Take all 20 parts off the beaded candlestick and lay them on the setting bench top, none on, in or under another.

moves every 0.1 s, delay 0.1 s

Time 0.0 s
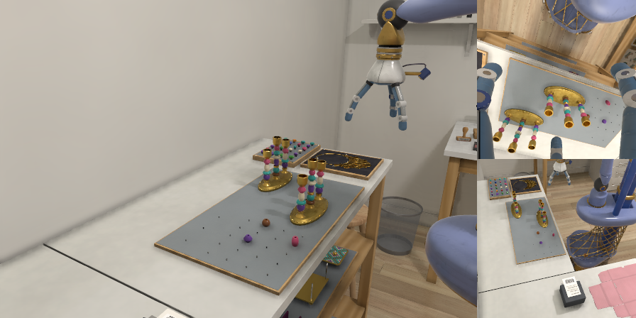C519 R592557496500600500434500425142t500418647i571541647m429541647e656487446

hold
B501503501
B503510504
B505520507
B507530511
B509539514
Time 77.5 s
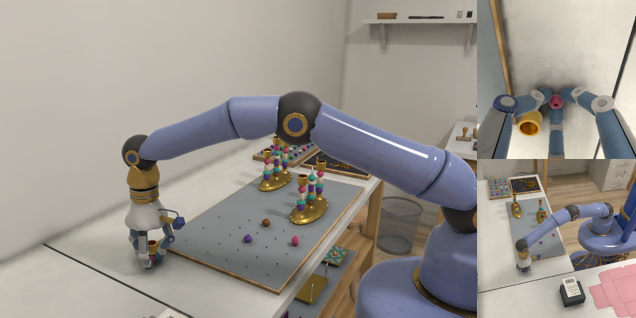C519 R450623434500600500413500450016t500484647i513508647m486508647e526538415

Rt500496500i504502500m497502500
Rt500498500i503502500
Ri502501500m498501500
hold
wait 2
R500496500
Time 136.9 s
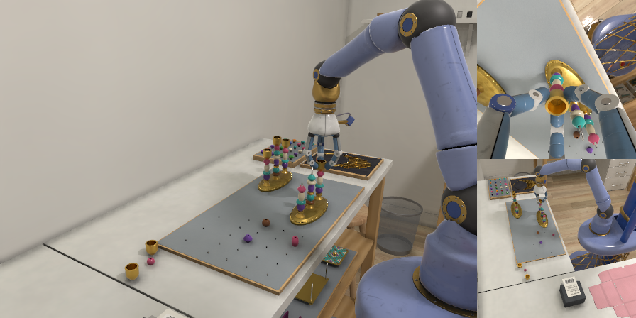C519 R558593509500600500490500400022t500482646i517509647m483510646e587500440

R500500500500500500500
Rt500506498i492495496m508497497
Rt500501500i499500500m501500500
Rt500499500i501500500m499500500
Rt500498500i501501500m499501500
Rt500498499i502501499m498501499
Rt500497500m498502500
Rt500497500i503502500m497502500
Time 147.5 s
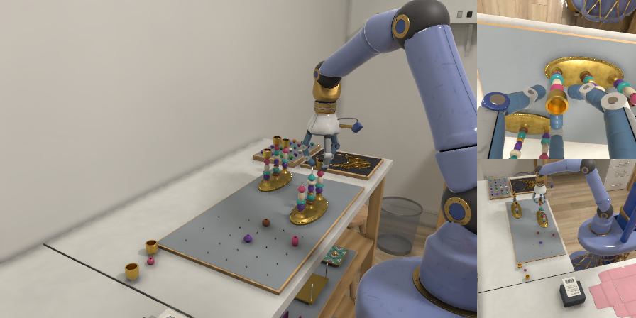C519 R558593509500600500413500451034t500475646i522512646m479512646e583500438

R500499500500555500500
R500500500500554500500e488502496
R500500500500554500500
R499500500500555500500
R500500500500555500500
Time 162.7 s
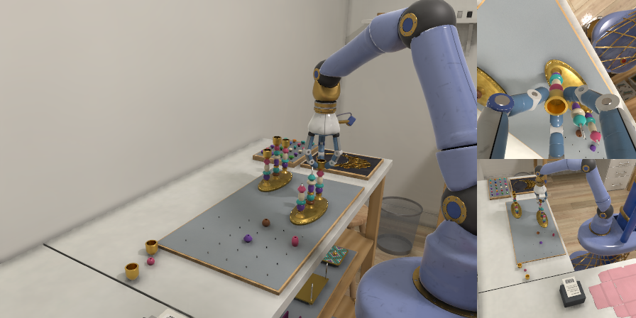C519 R558593509500600500488500401023t500480646i517509646m483510646e587500440

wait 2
Rt500504498i494496497m506497497
Rt500499500i499500500m501500500
Ri501500500m499500500
Rt500499500i501501500m499501500
Rt500498500i502501500m498501500
Rt500497500i502501500m498501500
Rt500498500m498501500
Ri503502500m498501500
R500499500500504500500
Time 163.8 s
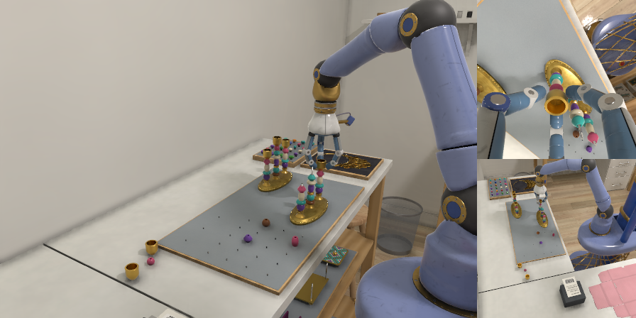C519 R558593509500600500490500400031t500476646i520511647m480512646e587500440

R500499500500510500500t500499500
R500500500500517500500
R500500500500523500500
R500500500500532500500
R500499500500544500500
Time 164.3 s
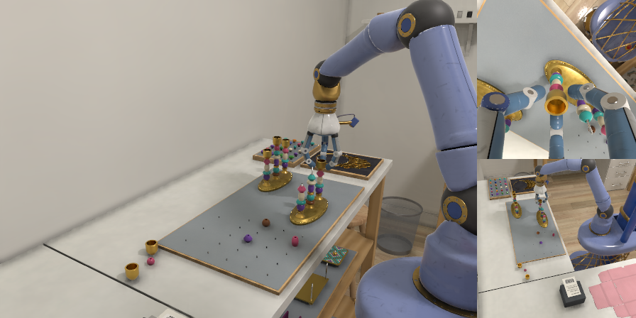C519 R558593509500600500461500408034t500475646i522512647m479512647e586500439

R500500500500552500500
R500500500500554500500
R500500500500555500500
R500500500500555500500
R500500500500555500500
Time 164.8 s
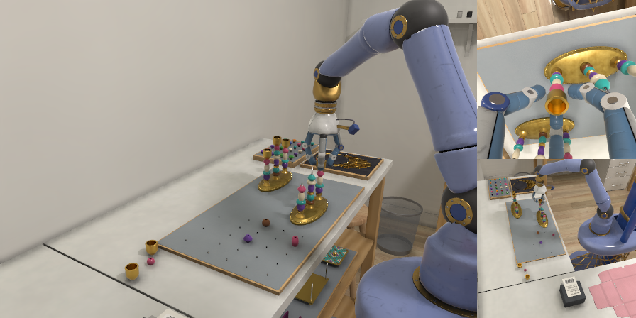C519 R558593509500600500402500480034t500475646i522513647m479512647e582500438

R500500500500554500500
R500500500500554500500e487502496
R500500500500555500500
R500500500500555500500
R500500500500555500500
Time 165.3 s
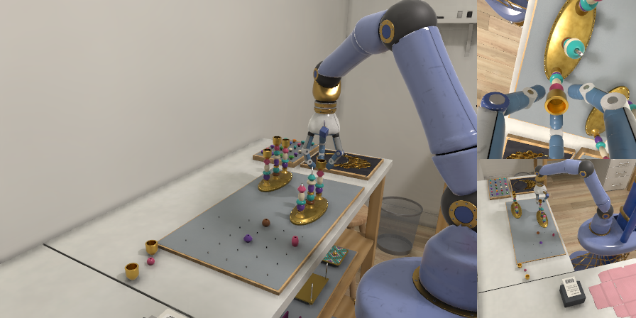C519 R558593509500600501432500573034t500475646i522513647m479512647e577500436

R500500500500554500500
R500499500500554500500
R500499500500555500500
R500500500500555500500
R500500500500554500500
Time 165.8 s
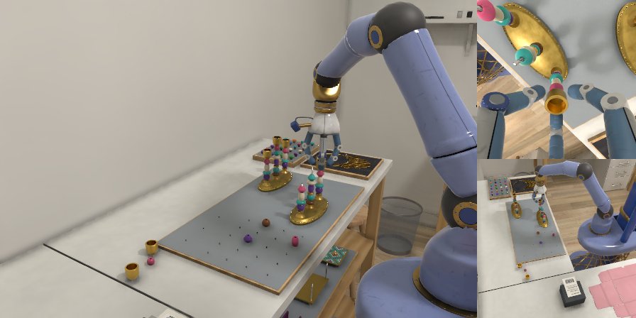C519 R558593509500600500527500596034t500475646i522513647m479512647e571502434

R500500500500554500500
R500500500500555500500
R500500500500555500500
R500500500500555500500
R500500500500554500500e483507496
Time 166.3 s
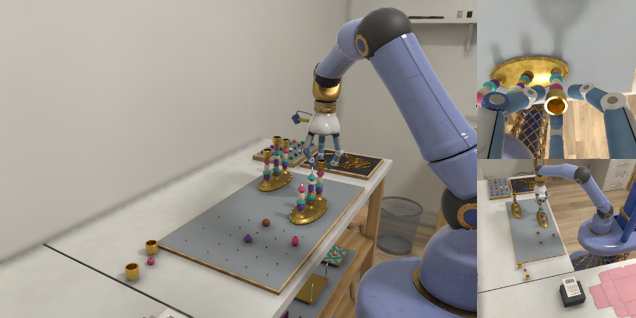C519 R558593509500600499596500527034t500475646i522513647m479512647e565504433

R500500500500555500500
R500500500500555500500
R500500500500548500500
R500499499500537499500
R500500500500524499500
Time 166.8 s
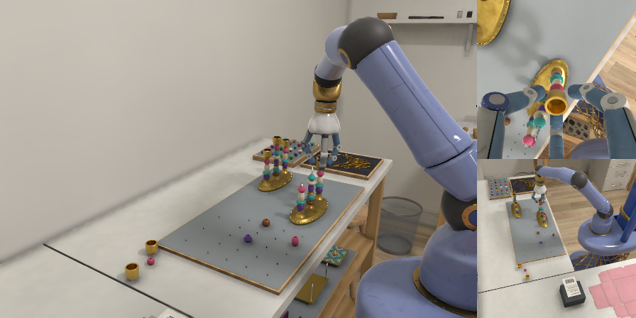C519 R558593509499600500578500437034t500475646i522513647m479512647e557508431

R500500500500510500500
hold
R500500500500500500500
R500500500t500504501i495498500m504498500
hold
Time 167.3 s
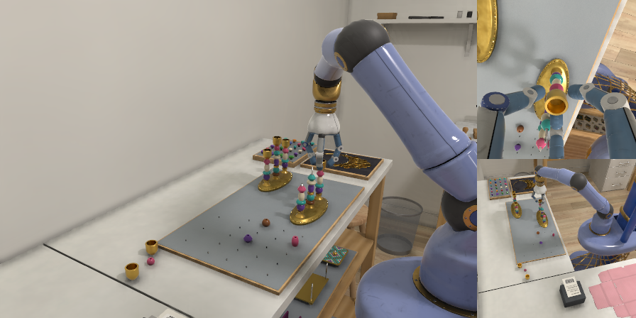C519 R558593509500600500567500426034t500475646i522512647m479512647e555509431

Rt500504500i495497500m504498500
Rt500506500i495497500m504498500
Rt500504500i499499500m501500500
Rt500504498i495497497m505497497
Rt500507496i490494495m510494495
Rt500510495i487492493m513492493
R500499500500494500500
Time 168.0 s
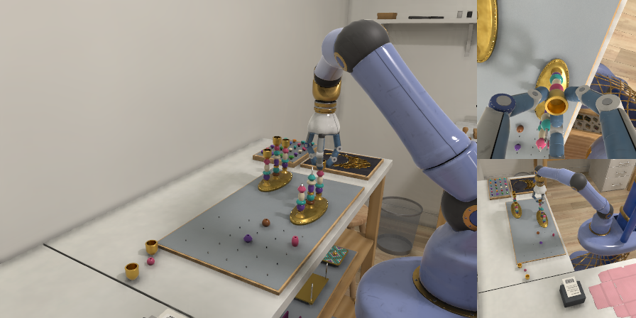C519 R558593509500600500567500426024t500480647i517510647m483510646e555509431

R500499500500484500500m512493494
R500500500500472500500
R500499500500459500500m512494494
R500499500500451500500
R500499500500449500500
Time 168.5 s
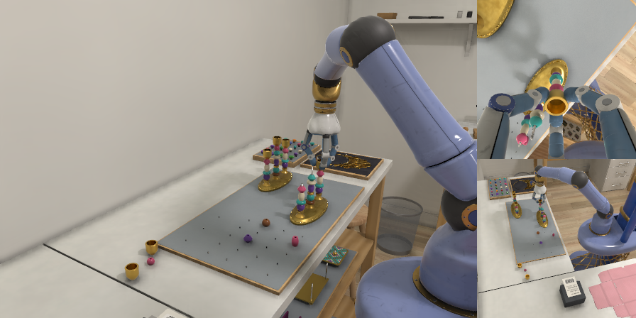C519 R558593509500600499591500459023t500481646i516510646m483509646e559507431

R500499500500449500500
R500499500500449501500
R501500500500449501500
R500500500500450500500
R500500500500450500500
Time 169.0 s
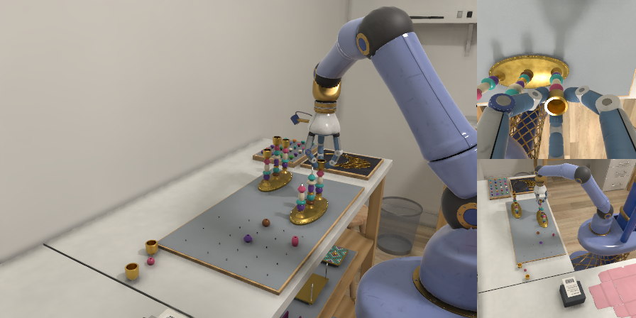C519 R558593509500600500586500550023t500481647i516510646m483509646e566503433

R500500500500449500500
R500500500500449500500
R500499500500449500500
R501499500500449500500
R501500500500449500500i489491494m513495495
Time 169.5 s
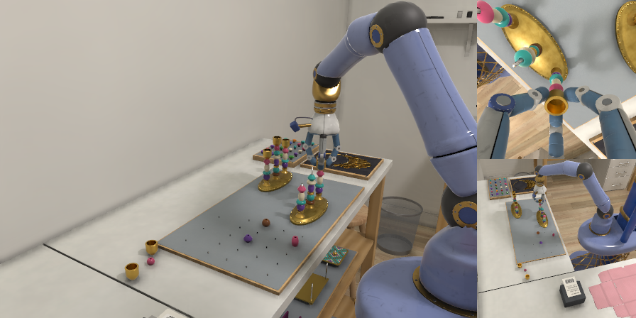C519 R558593509500600500509500600023t500481646i516510646m483509646e573501434

R500500500500449500500
R500500500500449500500e506499502
R500500500500449500500
R500500500500449500500
R500500500500449500500
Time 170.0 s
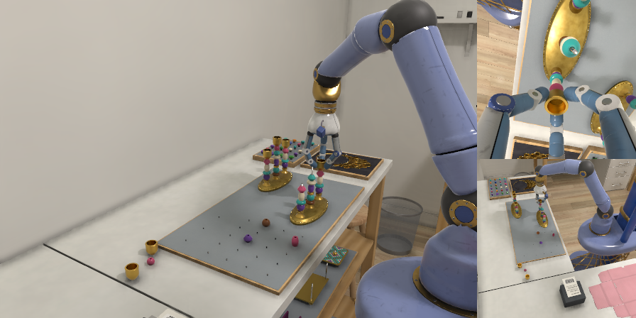C519 R558593509500600501424500565023t500481646i517510646m484510646e577500436

R500500500500449500500
R501500500500449499500
R500500500500450499500
R500500500500449500500
R500500500500449500500
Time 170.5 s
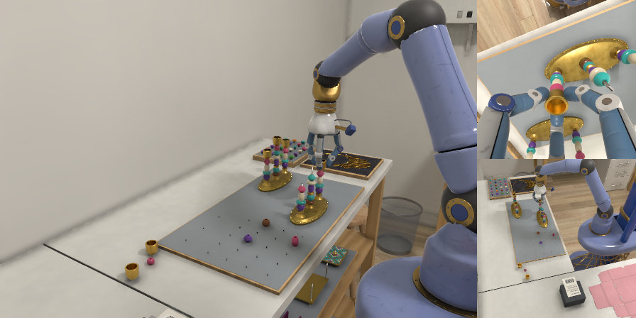C519 R558593509500600501403500476023t500481646i517509646m484510646e582500437

R500500500500449500500
R500500500500449500500i488493494m511494495
R500500500500455500500
R500500500500465500500
R500499500500475500500
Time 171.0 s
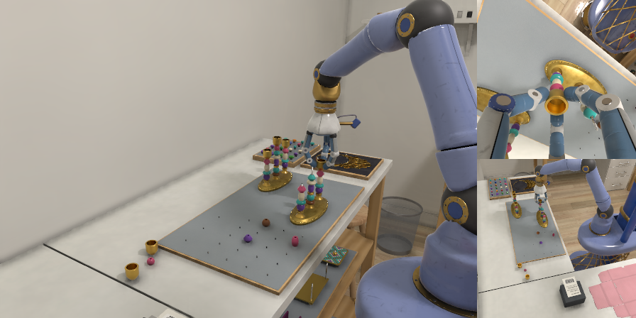C519 R557593509500600500461500408023t500481646i517510646m484510646e586499439

R500498500500482500500
R500497500500488500500
hold
hold
hold
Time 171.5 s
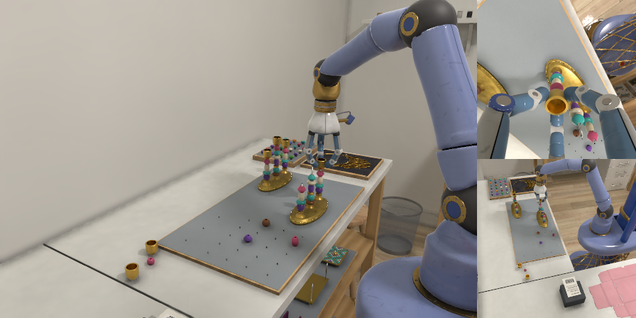C519 R557592509500600500491500400023t500481646i517510646m484510646e587499440

R500496500i487493494m511493494
R500491500
R500487499
R498484498
R492485495
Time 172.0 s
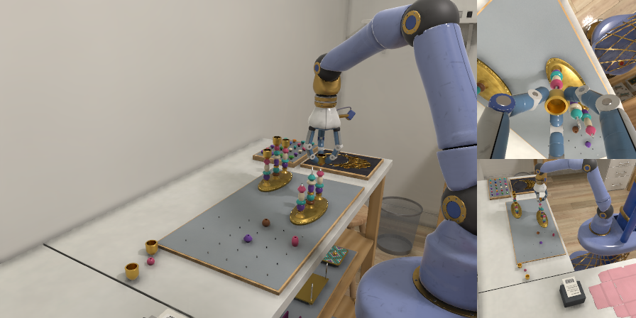C519 R557588509500600500490500400023t500481646i516510647m484510646e588499438

R485488490500501500500
R478492484500504500500
R473495480500507500500
R468497476500511500500
R463498473499514500500
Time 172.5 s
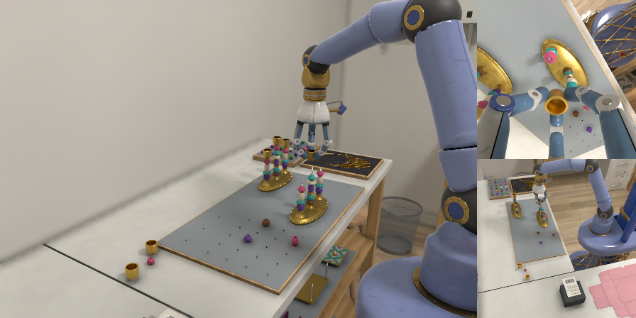C519 R547583501500600501482501402023t500481646i516510647m484510646e586497434

R461499471499516500500
R460501472500517500500
R462502473500518500500
R464503474499518501500
R466503476499518501500
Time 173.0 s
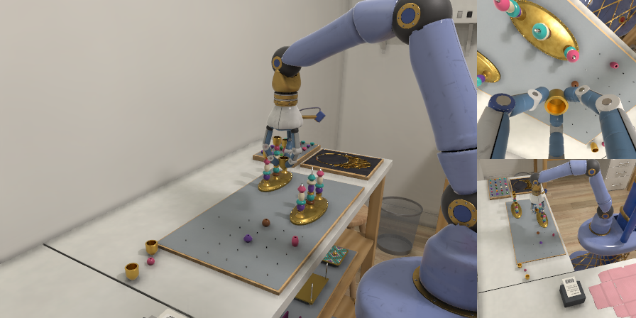C519 R526583486500600500453501412023t500481646i516510646m484510646e579496429

R467503477500518500500
R468504478500518500500
R469505477500518501500
R470505478500518501500
R470505478500518500500
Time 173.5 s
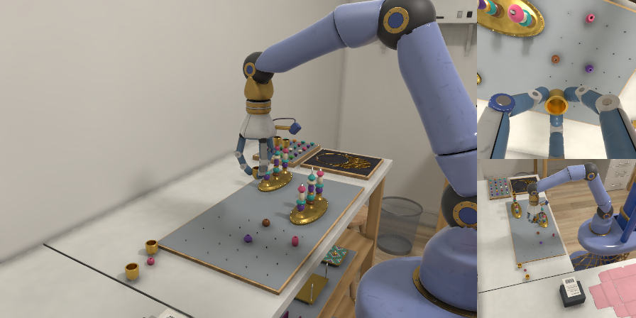C519 R509586473500600500426500433023t500481646i516510646m484509646e571498426

R470507479500518500500
R470508479500518501500
R470508478500518501500
R469508478500517500500
R468509477500517500500
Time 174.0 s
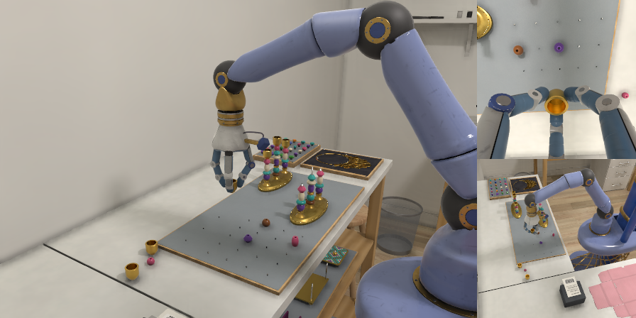C519 R493590461500600501408500461023t500481646i516510646m484509646e562502424

R468511477500518501500
R467513476500518501500
R465515475500518501500
R464519474500517501500i488492494m511494494
R464521475500516501500
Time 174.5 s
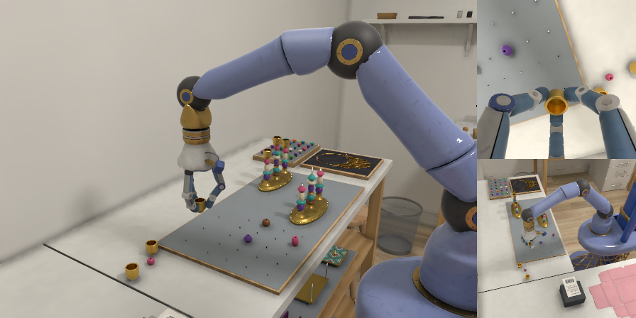C519 R475597448500600501400501494023t500481646i516510646m484509646e549510420

R468524478500514501500
R474526481500511501500
R482526486500507501500
R488525492500504501500
R494521496e491511496
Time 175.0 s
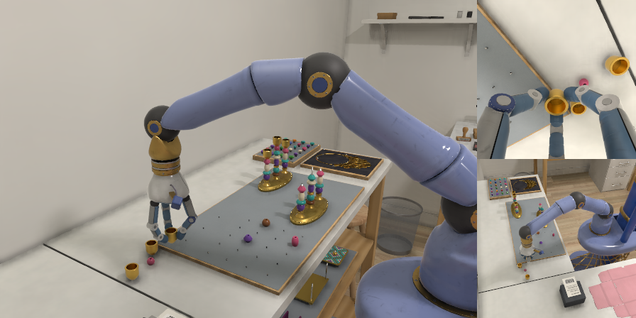C519 R461611438501600501401500514023t500481646i517510646m484510646e536522416

R498518499
R501516500
R500514500
R500511500
R501508500
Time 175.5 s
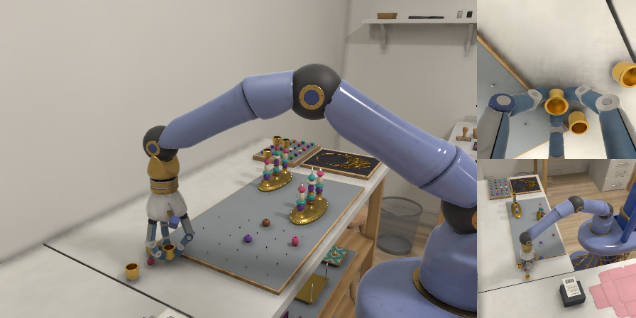C519 R460620437500600500401500515023t500481646i517510646m484510646e532526415

R501504500
hold
hold
Rt500505498i494496497m506497498
Rt500501500i499500500m501500500
Rt500499500i501500500m499500500
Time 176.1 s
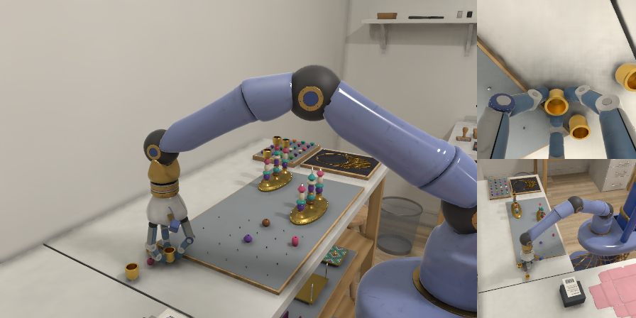C519 R460621437500600501401500515023t500481646i517510646m484510646e532527416

Rt500498500i501501500m499501500
Rt500498500i502501500m498501500
R500501500t500497500i502501500m498501500
Rt500497500i503501500m497502500
Ri503501500m498501500
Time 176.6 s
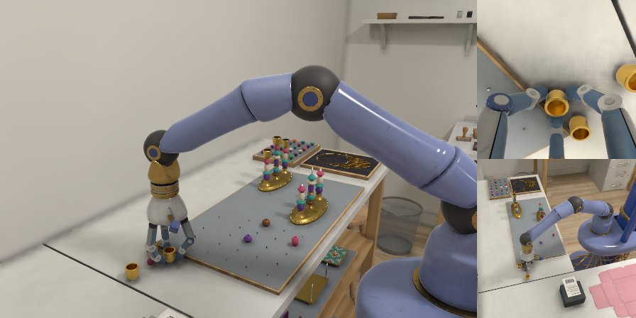C519 R460622437500600501401500515029t500478647i519512647m481511646e532527416

Rt500498500m498501500
hold
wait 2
R500496500
R500492500
R501486500
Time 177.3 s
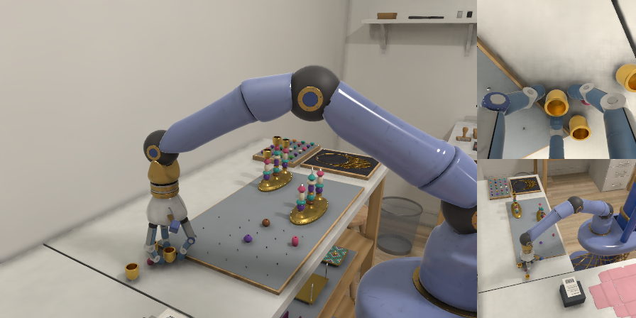C519 R460621437500600501401500515035t500474647i522513647m478513646e532527416

R501482500
R503477502
R507473505
R514471509500498500500
R521471513500496499500
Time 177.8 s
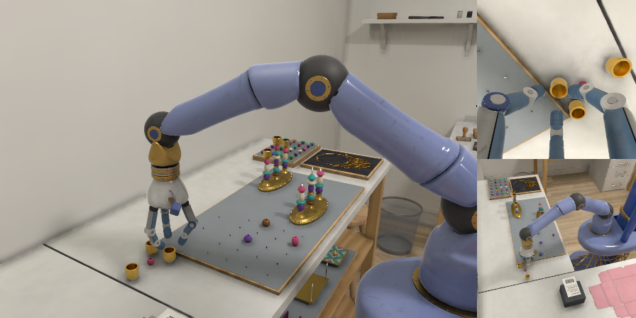C519 R461611438500600501401499515035t500474647i522513647m478513646e536522415

R528471517500495499500
R533473521500493500500
R538475524500492500500
R540478525500491499500
R542481526500490499500
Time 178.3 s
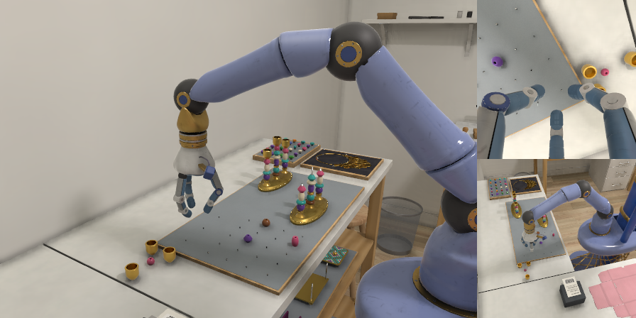C519 R477596448499600501400499504035t500474647i522513647m478513646e549509418

R543483528500490499500
R543485528500490499500
R542486527500489499500t500501500
R543487527500489499500
R543488528500489499500
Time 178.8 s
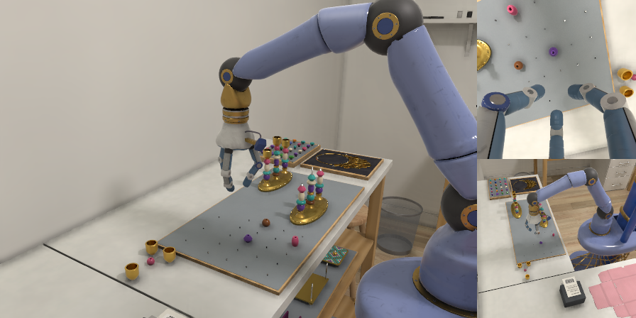C519 R499587463499600501401499484035t500475647i522513647m478513646e565499421

R543490528500489499500
R543492528500490499500
R544493528500490499500
R544494528500491499500
R542496527500492499500
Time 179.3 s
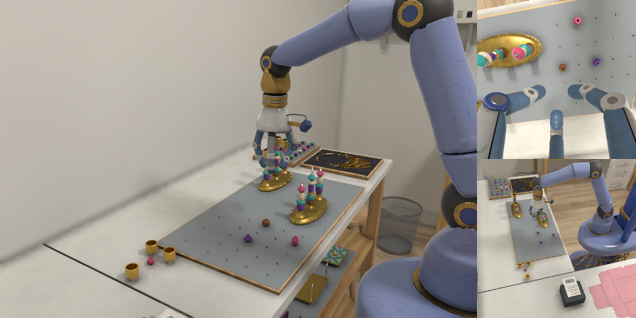C519 R522582478499600500406499465034t500475647i522513647m478513646e577495422

R540499525500493499500
R536501522500494500500
R531502520500496500500
R525505516500497499500
R519509513
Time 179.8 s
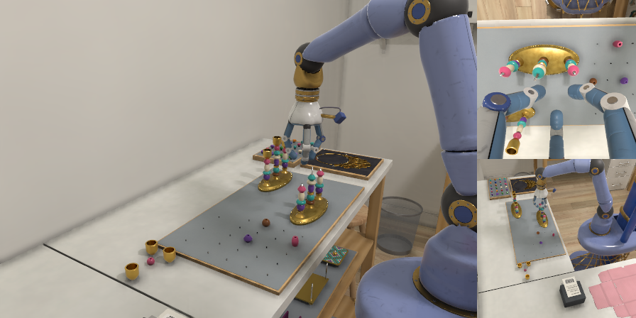C519 R543581491499600500411499454034t500475647i522513647m478513646e583494425

R512512508
R506515504
R502519501
R501521500
R500520500
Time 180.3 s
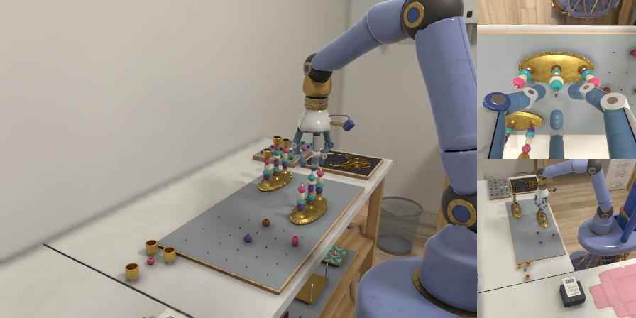C519 R549589495500600500412500452034t500475647i522513647m478513646e583495428

R500518501
R500514500
R500509500
R500504500
R500501500
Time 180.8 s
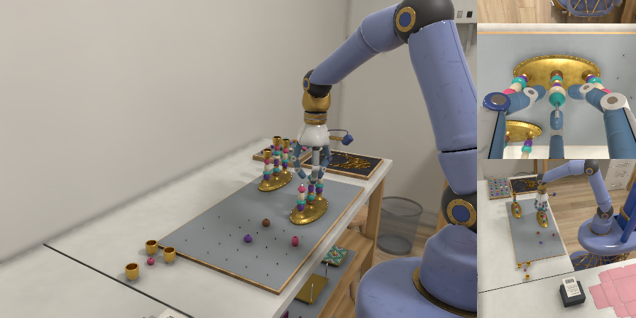C519 R549597495500600500412500452034t500475647i522513647m478513646e581497431

hold
Rt500505500i495497500m504497500
hold
Rt500506500i495497500
Rt500506500i495497500m504498500
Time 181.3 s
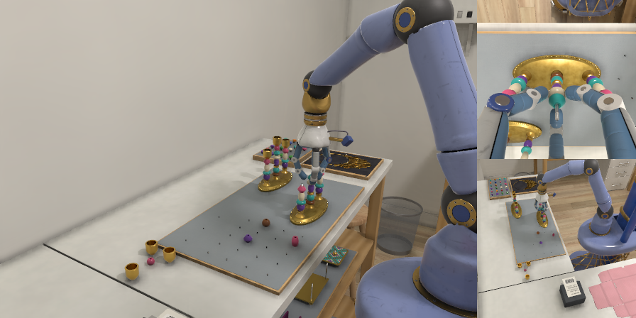C519 R549598495500600500412500452026t500480647i518510647m481511647e581497431

Rt500505500i495497500m504498500
Rt500506500i495497500m504498500
Rt500500499i499500499m504498500
Rt500504498i495497497m503498498
Rt500507496i490494495m507496496
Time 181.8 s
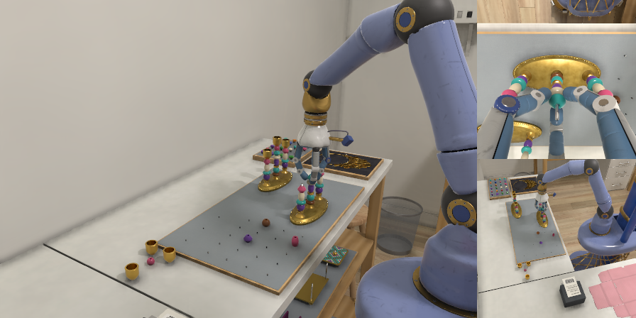C519 R549598495500600500412500453019t500483647i516509648m485509647e581497431

hold
Ri491495496
R500498500
R500494500
R500489500
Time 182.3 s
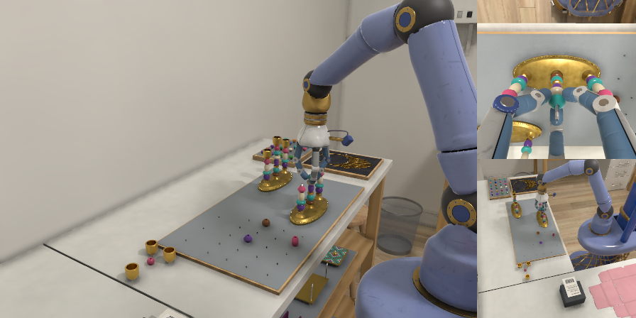C519 R549597495500600500412500452017t500484647i515509647m485508646e581497431

R500484500
R500480500
R500477500
R498479499
R496482497
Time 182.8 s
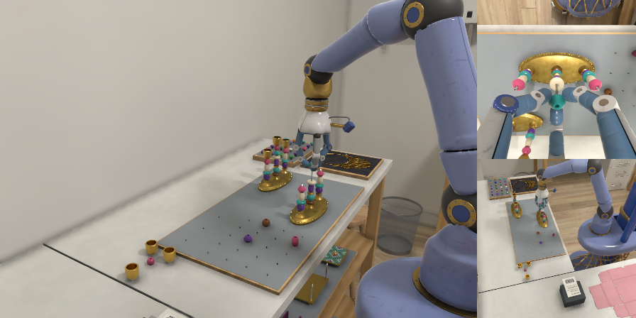C519 R549587495500600500412500453017t500484647i515509647m485509646e583495428

R491487493500500500500
R483491488
R476495484
R471497480
R467499476
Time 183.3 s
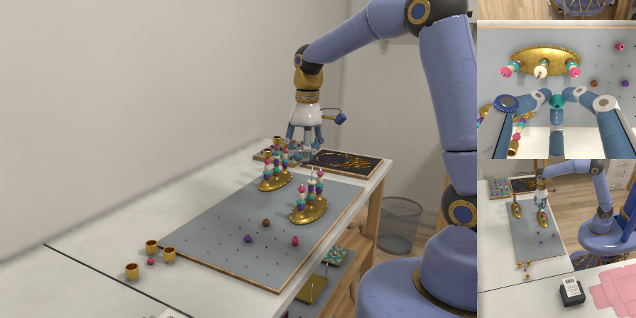C519 R540582489500600500412500453017t500484646i515509647m485509646e583494425

R462501472
R458502470
R457502469
R456503468
R456505468
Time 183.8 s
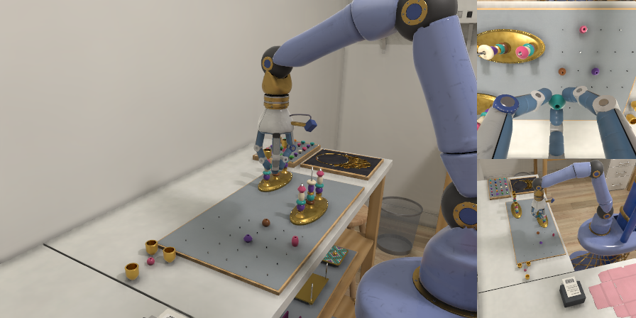C519 R519583473500600501412501453017t500484646i515509647m485509646e577494421

R456506468
R457508469
R457509469
R457510468i491494495m507495496
R457511468t500507497i490493495m508494496
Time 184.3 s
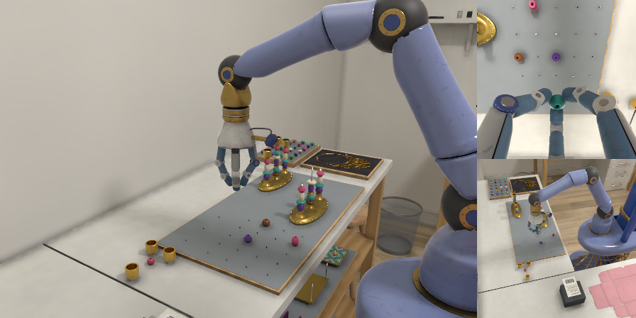C519 R496587456501600500412501453017t500484646i515509647m485509646e566499420

R458512469t500508497i489493494m509494495
R458514470
R458516470e469520491
R459518471
R460520472
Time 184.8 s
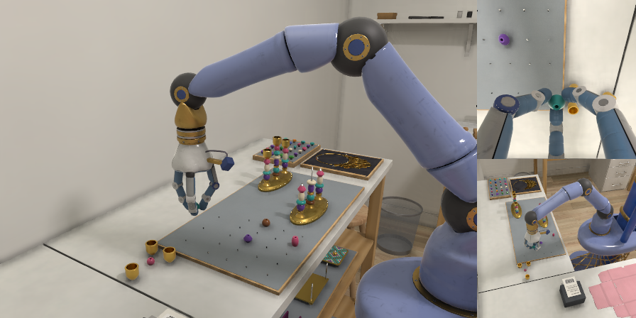C519 R473594439501600500412501453017t500484647i514508647m486508646e550508418

R463523475
R467525477
R473527481
R480528486
R487526491
